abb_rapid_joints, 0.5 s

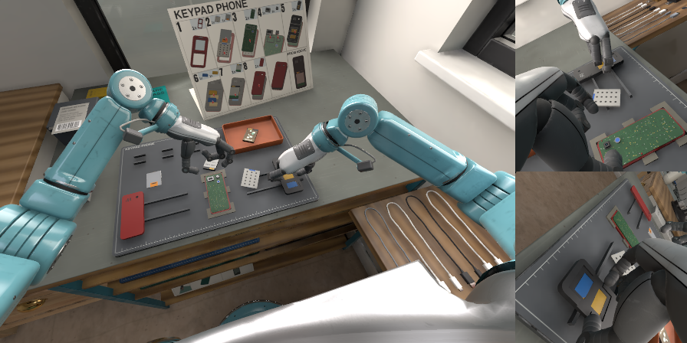R joints 34 49 -33 117 77 -72 -52, 419 -184 17, 20 0 -98, -1 100 0, 26, tips 16 20 107, 16 77 108, 6 45 63. L joints 62 9 -45 74 82 -93 -34, 461 2 63, -34 -1 -94, -1 100 0, 34, tips 15 -13 110, 16 -80 111, 6 -44 74. Torso joints 294. Base. Camera 143 -20 479, 56 -16 -81, -28 -96 0
T_ROB_R: MoveAbsJ [33.6,49.2,-33.2,116.9,77.4,-72.2,-51.5], vmax, fine, tool0;
T_ROB_R: g_MoveTo 26.4;
T_ROB_R: Set_thumb [16.3,19.7,107.1];
T_ROB_R: Set_index [15.9,76.6,108.3];
T_ROB_R: Set_middle [6.4,45.4,63.1];
T_ROB_L: MoveAbsJ [61.6,9.5,-44.6,73.7,81.6,-93.1,-33.8], vmax, fine, tool0;
T_ROB_L: g_MoveTo 33.8;
T_ROB_L: Set_thumb [15.3,-13.3,109.6];
T_ROB_L: Set_index [15.6,-80.3,111.2];
T_ROB_L: Set_middle [6.2,-44.0,73.7];
Set_torso [294.0];
Set_base [0.0,0.0,0.0];

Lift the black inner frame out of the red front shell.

T_ROB_R: MoveAbsJ [33.6,49.2,-33.2,117.0,77.4,-72.1,-51.6], vmax, fine, tool0;
T_ROB_R: g_MoveTo 11.3;
T_ROB_R: Set_thumb [16.2,23.6,106.2];
T_ROB_R: Set_index [17.0,71.6,107.3];
T_ROB_R: Set_middle [6.4,45.0,63.4];
T_ROB_L: MoveAbsJ [58.5,10.4,-45.3,75.8,80.4,-91.4,-34.3], vmax, fine, tool0;
T_ROB_L: g_MoveTo 27.5;
T_ROB_L: Set_thumb [15.3,-18.3,109.7];
T_ROB_L: Set_index [15.6,-75.3,110.2];
T_ROB_L: Set_middle [6.2,-44.0,73.8];
